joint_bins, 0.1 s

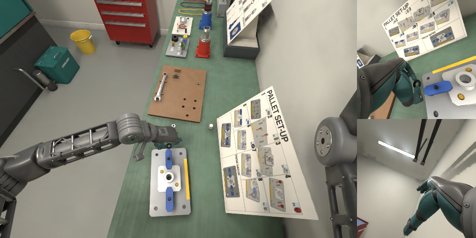R joints 86 12 -16 97 16 -72 24, 604 -151 1692, 90 23 -37, 38 -1 92, 96, tips 15 -12 123, 21 106 124, 4 106 125, -13 107 122. L joints 51 49 -69 118 66 -56 -2, 437 69 996, 0 -1 -100, -41 91 -1, 9, tips 18 -29 107, 18 -63 108, 6 -45 65, -10 -42 57. Torso joints 451. Base. Head 6 60. Camera 225 7 1598, 49 5 -87, 11 -99 0

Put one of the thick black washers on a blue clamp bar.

128 128 128 128 128 128 128 255 128 128 128 128 128 128 128 128 128 128 128 128 128 128 128 128 128 128 128 0 128 128 128 128 128 128 128 128 128 128 128 128 128 117 128 128 128 128
